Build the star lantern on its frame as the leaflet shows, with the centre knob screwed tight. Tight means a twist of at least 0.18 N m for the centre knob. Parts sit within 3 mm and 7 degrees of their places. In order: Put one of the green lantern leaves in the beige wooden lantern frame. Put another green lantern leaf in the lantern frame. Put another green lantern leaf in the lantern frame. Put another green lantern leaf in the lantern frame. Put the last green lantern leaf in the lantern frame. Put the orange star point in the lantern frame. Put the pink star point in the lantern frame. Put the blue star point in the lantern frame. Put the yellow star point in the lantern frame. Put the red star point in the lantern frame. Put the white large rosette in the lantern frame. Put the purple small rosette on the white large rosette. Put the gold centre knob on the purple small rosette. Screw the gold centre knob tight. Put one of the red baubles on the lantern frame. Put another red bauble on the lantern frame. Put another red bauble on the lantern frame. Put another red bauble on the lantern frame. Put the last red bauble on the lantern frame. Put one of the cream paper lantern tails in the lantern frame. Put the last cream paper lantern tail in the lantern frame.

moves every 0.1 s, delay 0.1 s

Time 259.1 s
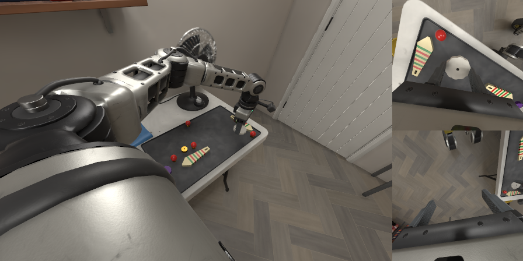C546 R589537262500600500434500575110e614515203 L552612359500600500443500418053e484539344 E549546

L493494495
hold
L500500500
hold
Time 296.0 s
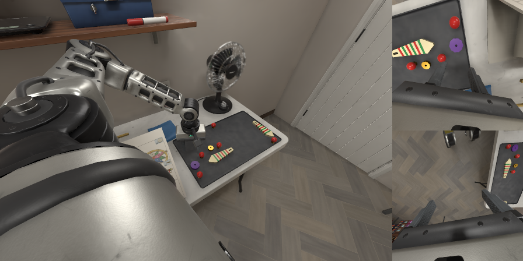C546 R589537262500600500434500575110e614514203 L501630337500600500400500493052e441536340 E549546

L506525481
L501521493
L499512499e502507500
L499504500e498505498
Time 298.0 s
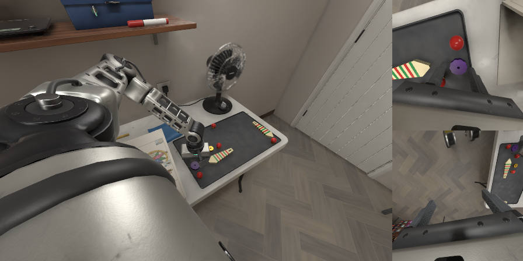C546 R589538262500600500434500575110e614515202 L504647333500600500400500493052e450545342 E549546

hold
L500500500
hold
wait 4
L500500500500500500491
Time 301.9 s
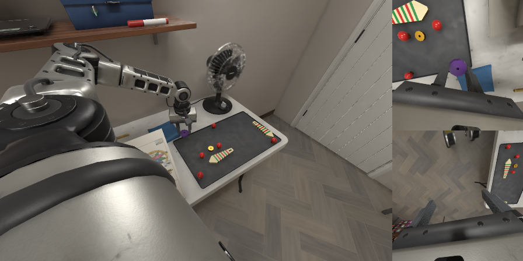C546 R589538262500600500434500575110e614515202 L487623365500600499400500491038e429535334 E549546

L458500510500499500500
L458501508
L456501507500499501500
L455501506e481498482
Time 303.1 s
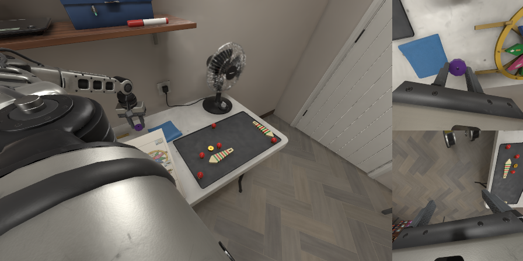C546 R589538262500600500434500575110e614515202 L429623371500600500401500486038e406532311 E549546

L459498484500499501500e486499475
L461497482500499500500
L463497480500499500500
L464496479
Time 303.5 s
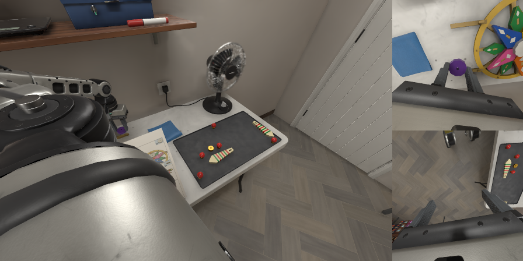C546 R589537262500600500434500575110e614515203 L409621362499600500401499484038e401531300 E549546

L464497478500499500500
L463499476500498500500
L461498475e493500475
L461496476e494502476
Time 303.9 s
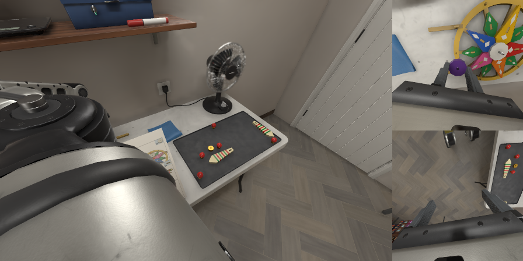C546 R589537262500600500434500575110e614515203 L393620352499600500401499483038e397529289 E549546

L463498478
L464501478
L463506480
L464512482
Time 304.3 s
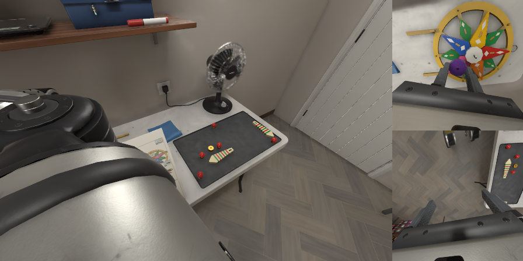C546 R589537262500600500434500575110e614515203 L379620343500600500402500483038e396531282 E549546

L476517489
L490519496
L498512500
hold
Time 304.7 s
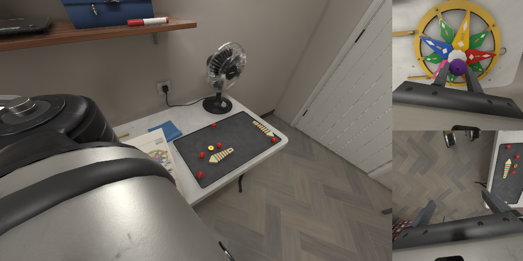C546 R589537262500600500434500575110e614515202 L370627339499600500401499483038e396537282 E549546

L500500500
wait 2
L501502500
L502505500500499500500
L502506500
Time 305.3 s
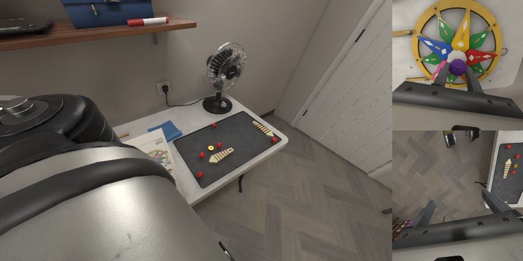C546 R589537262500600500434500575110e614515203 L370628339499600500402499483038e396537282 E549546

L502505500
hold
hold
hold
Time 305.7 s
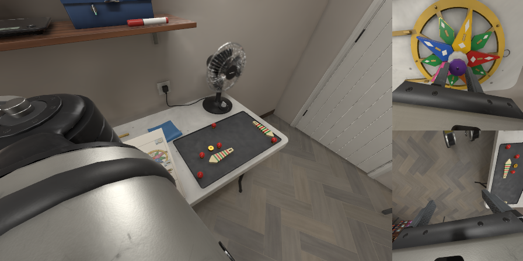C546 R589537262500600500434500575110e614515203 L371630339499600500402499482038e396538282 E549546

L500501499
L499503499
L499504499
L499504500
L499504500
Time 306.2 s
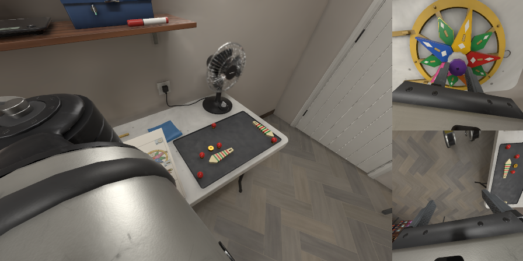C546 R589537262500600500434500575110e614515203 L370631339499600500402499482038e396539283 E549546

L500504499
L500504500
L500504500
L500504500
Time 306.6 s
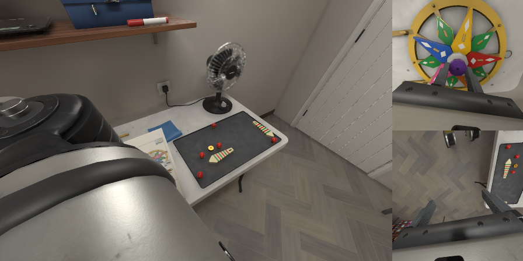C546 R589537262500600500434500575110e614515203 L371633339499600500402499482038e396540283 E549546

L500504500
L500504500
L500504499
L500506499
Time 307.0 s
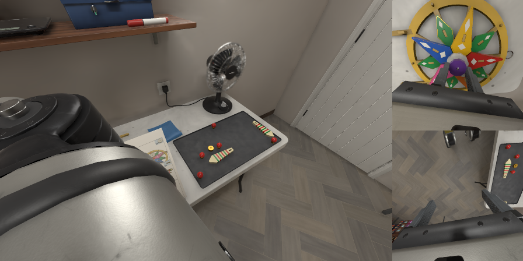C546 R589537262500600500434500575110e613515203 L370634339499600500402499482038e396541284 E549546

L501508499
L500501500
hold
hold
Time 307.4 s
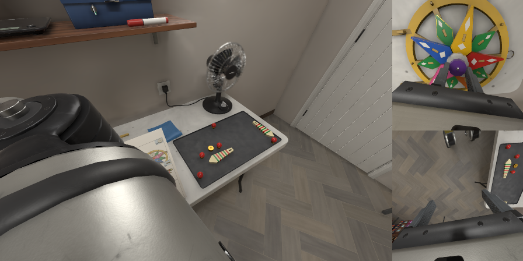C546 R589537262500600500434500575110e614515202 L371634339499600500402499482038e397541283 E549546

hold
hold
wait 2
L501502499
L501504499
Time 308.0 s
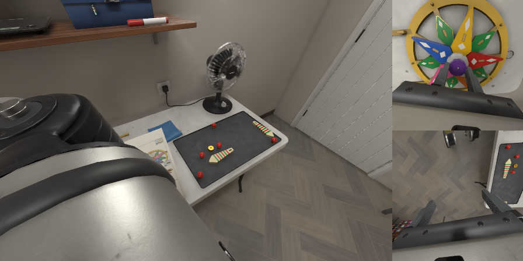C546 R589537262500600500434500575110e614515203 L371634339499600500402499482038e396541283 E549546

L500504500
L500504500
L500503500
L499503501
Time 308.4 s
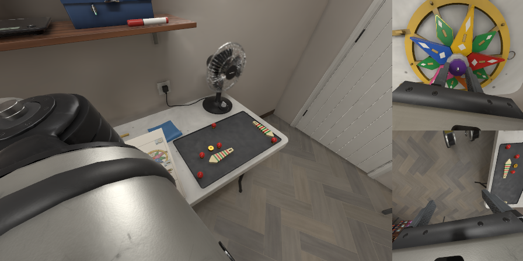C546 R589537262500600500434500575110e614515203 L371636339499600500402499482038e397542284 E549546

L500504501
L501504500
hold
hold
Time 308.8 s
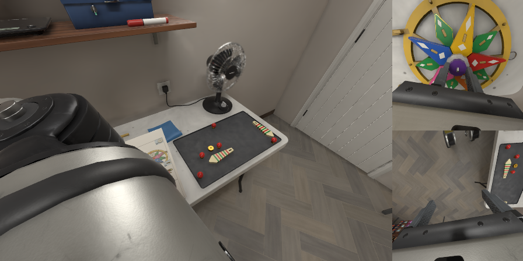C546 R589537262500600500434500575110e614515203 L371637339499600500402499482038e397543284 E549546

L500501500
hold
hold
hold
L500500500
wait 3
L500500500500500500514
L500500500500500500510
hold
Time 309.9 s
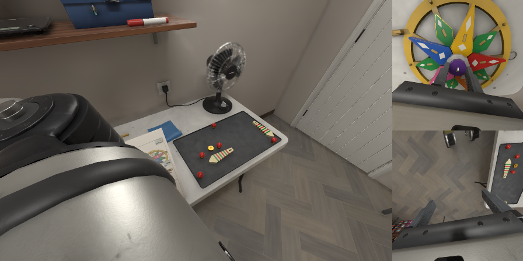C546 R589537262500600500434500575110e614515203 L371637339499600500402499482048e397543284 E549546

hold
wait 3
L500497499
L500493499
L500487499
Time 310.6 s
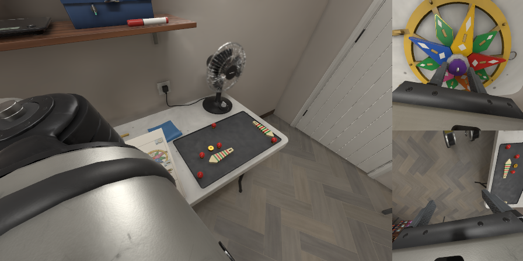C546 R589537262500600500434500575110e614515203 L371635339499600500402499482048e397541284 E549546

L501481500
L500481500
L499486500500501500500
L499492500
